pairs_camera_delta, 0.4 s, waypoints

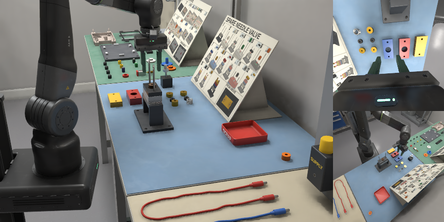R -55 -155 1506, 1 91 41, -97 11 -21, 43. Base. Camera 598, -1 -91 -41

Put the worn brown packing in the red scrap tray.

position x=+2 y=-70 z=-108 grip=-6 | base forward=+0 left=+0 turn_left=+0.0
